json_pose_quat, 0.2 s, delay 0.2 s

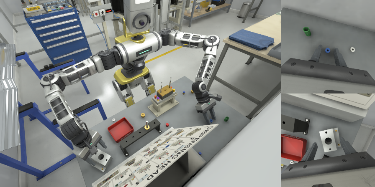R 413 -489 73, 23 13 -97, 48 -88 0, 74. L 592 125 20, 67 -1 -74, -1 -100 0, 40. Base. Camera 722 -428 714, -58 36 -73, 57 82 -5
{"right": {"position": [0.413, -0.489, 0.073], "rotation": [0.033, -0.961, -0.244, -0.125], "gripper": 0.074}, "left": {"position": [0.592, 0.125, 0.020], "rotation": [0.003, 0.934, -0.003, 0.357], "gripper": 0.040}, "base": [0.000, 0.000, 0.000]}

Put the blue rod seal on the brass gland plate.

{"left": {"position": [0.592, 0.125, 0.019], "gripper": 0.000}}
